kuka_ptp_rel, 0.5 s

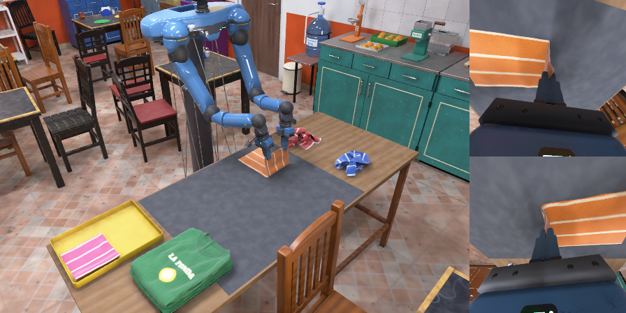R joints -11 30 76 8 -95 -78, 634 -73 921, 14 17 -97, -99 -1 -15, 2. L joints -13 30 76 7 -95 -76, 633 55 922, 15 -17 -97, 99 1 15, 2. Torso joints 721. Base. Camera 1738 -1189 1981, -65 52 -56, 65 76 -3

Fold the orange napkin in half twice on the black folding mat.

R: PTP_REL {A1 -2.24, A2 -14.28, A3 18.95, A4 -2.25, A5 3.90, A6 1.18}
R: GRIP(0.0)
L: PTP_REL {A1 -2.68, A2 -13.96, A3 18.29, A4 -2.86, A5 4.00, A6 1.41}
L: GRIP(0.1)
SET_base({forward -0.3, left 0.0, turn_left 0.00})
